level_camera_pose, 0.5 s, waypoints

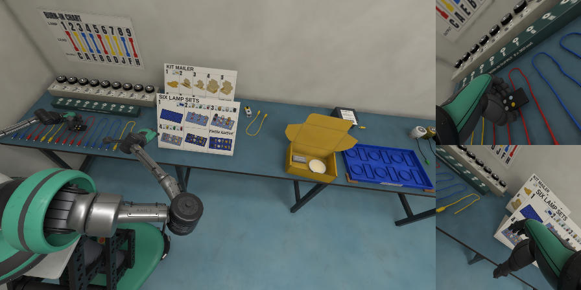R -294 783 540, 0 100 8, 6 -8 99, 96, tips 15 -10 124, 21 103 125, 4 103 125, -13 104 121, -28 102 103. L -773 931 760, 0 100 0, -2 0 -100, 44, tips 15 -17 124, 21 -76 125, 4 -75 125, -12 -76 121, -27 -79 109. Base. Camera 1746, 4 82 58, 100 -5 0
R426696385500600508506492599096t500500500i500500500m500500500r500500500l500500500 L307733440500600500498500400044t500500500i500500500m500500500r500500500l500500500 B500500500

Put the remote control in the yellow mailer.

Rt500501500 L307733440500600500498500400021t501482497i500509499m500507499r500508500l500511500
